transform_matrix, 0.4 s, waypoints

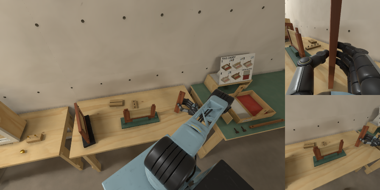R 441 -610 166, 96 28 0, 28 -96 0, 13, tips 0 -21 175, 30 16 178, 0 16 178, -30 16 178. Camera 4 156 1180, 54 -39 -74, -59 -81 0
matrix: 0.003 0.279 0.960 0.441 0.002 -0.960 0.278 -0.610 1.000 0.001 -0.003 0.166; gripper: 0.013; thumb: 0.000 -0.021 0.175; index: 0.030 0.016 0.178; middle: 0.000 0.016 0.178; ring: -0.030 0.016 0.178

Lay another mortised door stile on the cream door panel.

matrix: 0.375 0.392 0.840 0.447 0.162 -0.920 0.357 -0.584 0.913 0.003 -0.408 0.276; gripper: 0.000; thumb: 0.000 -0.001 0.167; index: 0.030 0.006 0.174; middle: 0.000 0.004 0.174; ring: -0.030 0.005 0.174
